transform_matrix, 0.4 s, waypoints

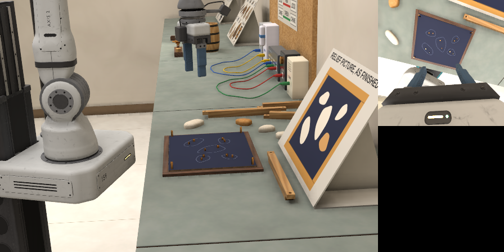R 390 100 237, 0 0 -100, 64 -77 0, 75. Camera 816 -1291 533, -29 91 -30, 95 29 -5
matrix: 0.772 0.635 0.005 0.390 0.635 -0.772 -0.001 0.100 0.003 0.004 -1.000 0.237; gripper: 0.075

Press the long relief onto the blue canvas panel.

matrix: 0.576 0.818 -0.002 0.375 0.818 -0.576 -0.002 0.130 -0.003 -0.001 -1.000 0.202
